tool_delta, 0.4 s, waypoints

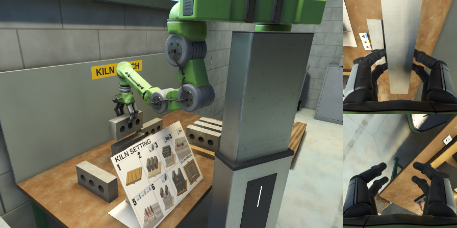R 532 555 1260, 0 100 0, -100 0 -10, 57, tips 19 -36 146, 18 37 146, -18 36 147, -18 -37 146. L -225 458 1127, -1 100 0, -85 -1 52, 43, tips 18 30 146, 18 -29 145, -18 -29 146, -18 30 146. Base. Camera 681, 1 35 94, 100 -3 0

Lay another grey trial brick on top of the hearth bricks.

R500499500500500500500i500500500m500500500r500499500 L385396483501500503485t500467485i500546477m500546476r500453476 B500500500
